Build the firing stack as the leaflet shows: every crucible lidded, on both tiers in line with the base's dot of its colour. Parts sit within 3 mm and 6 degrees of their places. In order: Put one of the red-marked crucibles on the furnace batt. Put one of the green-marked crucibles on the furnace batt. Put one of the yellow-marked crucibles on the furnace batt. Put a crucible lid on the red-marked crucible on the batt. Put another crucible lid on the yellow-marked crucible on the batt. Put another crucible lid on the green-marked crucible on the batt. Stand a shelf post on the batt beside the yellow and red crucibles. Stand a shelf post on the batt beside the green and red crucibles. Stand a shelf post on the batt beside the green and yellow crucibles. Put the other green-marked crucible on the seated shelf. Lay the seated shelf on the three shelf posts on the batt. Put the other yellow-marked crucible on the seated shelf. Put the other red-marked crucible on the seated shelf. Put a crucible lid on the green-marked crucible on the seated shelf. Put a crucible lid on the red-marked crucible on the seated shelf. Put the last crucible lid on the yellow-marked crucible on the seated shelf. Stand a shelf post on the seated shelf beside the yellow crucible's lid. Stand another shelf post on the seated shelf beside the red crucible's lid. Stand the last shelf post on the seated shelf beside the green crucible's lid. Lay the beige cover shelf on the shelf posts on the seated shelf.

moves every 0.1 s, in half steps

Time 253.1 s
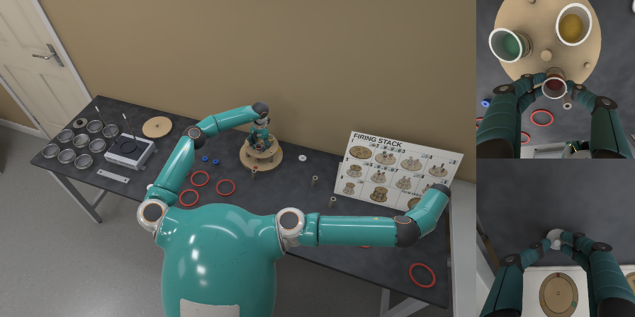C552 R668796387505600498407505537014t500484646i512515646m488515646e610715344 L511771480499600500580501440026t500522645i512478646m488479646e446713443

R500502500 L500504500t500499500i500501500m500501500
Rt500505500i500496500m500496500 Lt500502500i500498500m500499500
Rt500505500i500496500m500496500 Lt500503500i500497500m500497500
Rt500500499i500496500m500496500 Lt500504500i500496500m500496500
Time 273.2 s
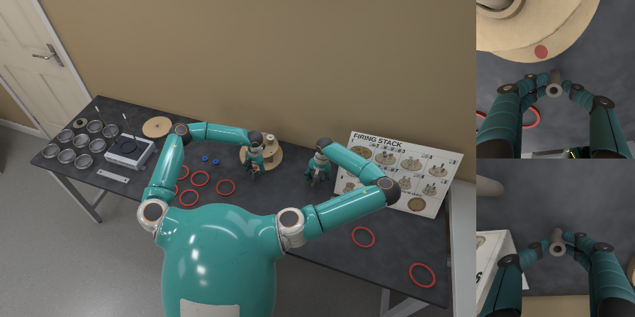C552 R574789443500600500407500536017t500483645i512517646m488517646e608715379 L504788456500600500580500440018t500518645i512483646m488483646e433713447

Rt500501500i500499500m500500501 Lt500496500i500504500m500504500
Rt500504498i500498499m500498499 Lt500499500i500501500m500501500
R500496500t500505498i500497499m500497499 L500498500t500496499i500503499m500503499
R500478500t500506498i500496499m500495498 L500480500t500496498
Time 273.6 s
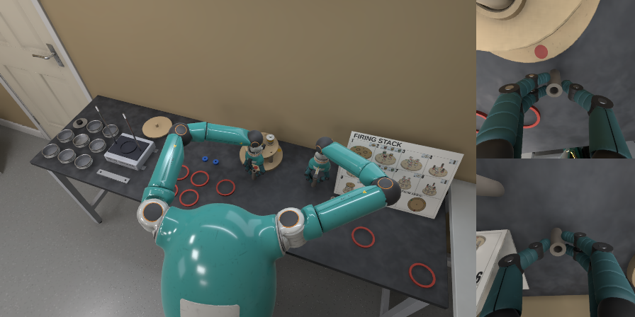C552 R574789443500600500407500536016t500484645i512517646m488517647e608715379 L504788456500600500580500440016t500517645i512484647m488484647e433713447

R499458502500498500500 L499458502t500494498i500505499m500504499
R492448507500486500500 L487436507500506500500i500505498
R484446510500476500500t500504499i500496499 L472426519500514500500e467460494
R470446522500468500500 L450430534500520500500e454464496
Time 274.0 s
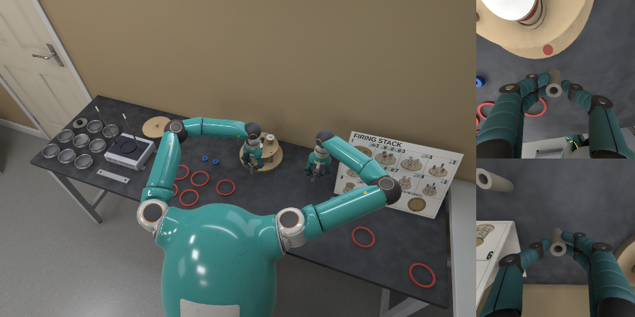C552 R573779444500600500404500527015t500484645i512516647m488517646e608713379 L502775458500600500576500436015t500516645i512485647m488484647e429706446

R458450530500464500500 L432440546500520500500
R450458537500464500500 L423452554499520502500
R447466537500464500500 L419464555499520502500
R446472538500464500500 L415474557500520500500
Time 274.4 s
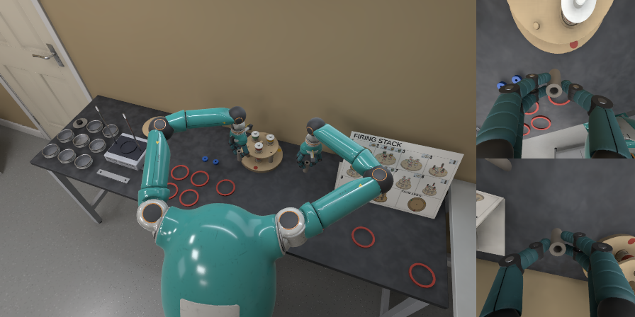C552 R563769451499600500400499500015t500484645i512516646m488516646e603712389 L485764469500600500565500424015t500516645i512485646m488484647e414703446

R443476542500464500500e467494560 L413480556500520500500
R442480543500464500500e462490559 L416486556500520500500
R442484543500464500500 L422492552500520500500
R442486540500464500500 L434498544500516503500
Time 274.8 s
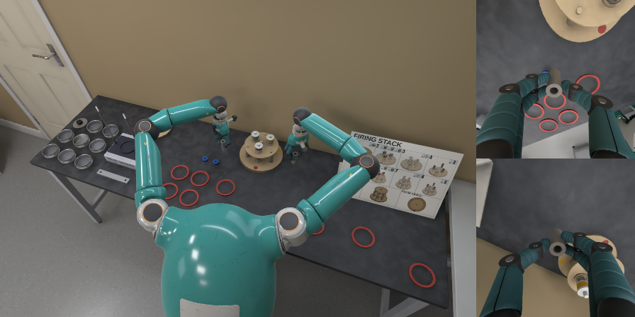C552 R550765461500600499404499473015t500484645i512516646m488516646e595710402 L467761481501600500553499415015t500516645i512485646m488484647e401704445

R440490542500464500500 L450500534500512503500
R442492543500464500500 L474500520
R442494543503464500500
R443496542503466500500 L500500500
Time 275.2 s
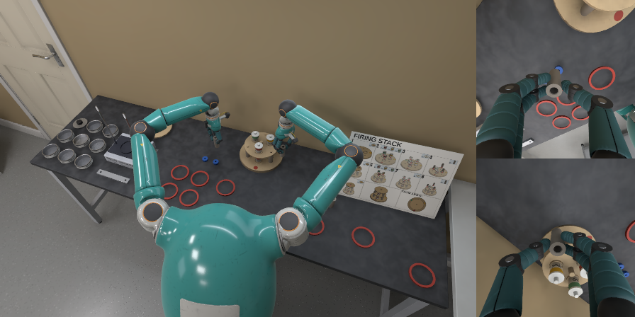C552 R537763470500600499415500447015t500484645i512516646m488516646e585711415 L460761485500600500548500413015t500516645i512485646m488484647e398705445

R446498538500468500500e449496541
R455498530500474500500e456494532
R466498524502480501500e468502523
R481500513502488501500 Le500494497
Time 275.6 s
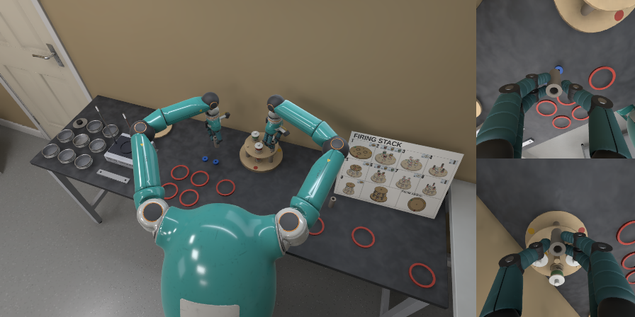C552 R527762478500600499428499431015t500484645i512516646m488516646e576711422 L460761485500600500549500413015t500516645i512485646m488484647e398705445

hold
hold
hold
R502510501498500499500
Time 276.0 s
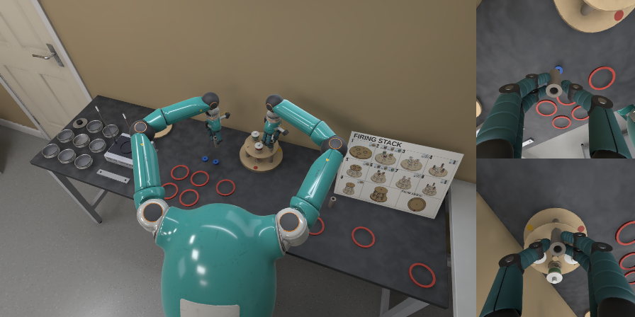C552 R526762478500600500429500430015t500484645i512516646m488516646e575711423 L460761485500600500549500413015t500516645i512485646m488484647e398705445

R503520503497500497500
R502520501
R500516500
R500514500
